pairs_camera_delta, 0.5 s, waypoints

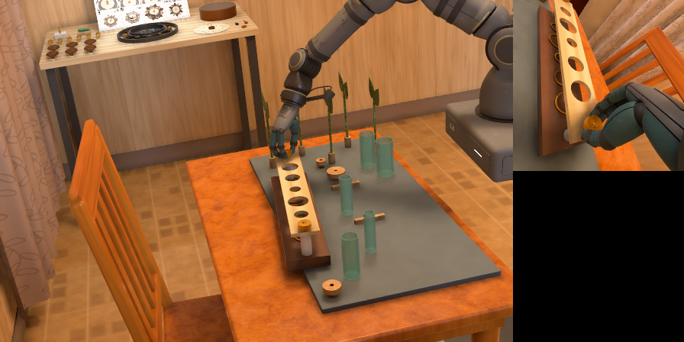R 75 -47 1769, 11 90 43, -68 38 -63, 20, tips 13 22 104, 17 54 105, 3 55 105. Base. Camera 845, -11 -89 -43

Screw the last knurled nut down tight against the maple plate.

position x=-1 y=+0 z=+0 rotation rx=+2.7 ry=+22.0 rz=+10.6 grip=-15 thumb thumb_x=+1 thumb_y=+9 thumb_z=-2 index index_x=+0 index_y=-6 index_z=-1 middle middle_x=+0 middle_y=-3 middle_z=-1 | base forward=+0 left=+0 turn_left=+0.0
